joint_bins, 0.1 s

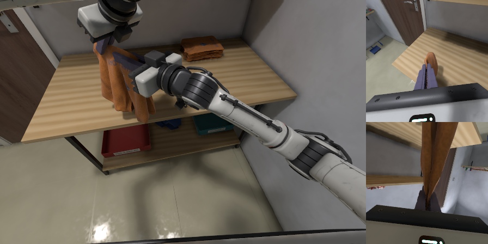R joints 49 15 -58 106 13 -34 -144, 560 145 1071, 65 76 -4, -76 65 0, 8. L joints 109 19 -100 83 64 -105 -74, 612 209 1068, 47 55 -69, 76 -65 0, 4. Torso joints 331. Base. Head -3 52. Camera 146 -4 1294, 62 -3 -78, -5 -100 0

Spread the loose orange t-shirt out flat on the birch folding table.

127 128 128 127 126 131 128 10 128 127 127 128 127 128 128 2 128 128 128 128 128 128
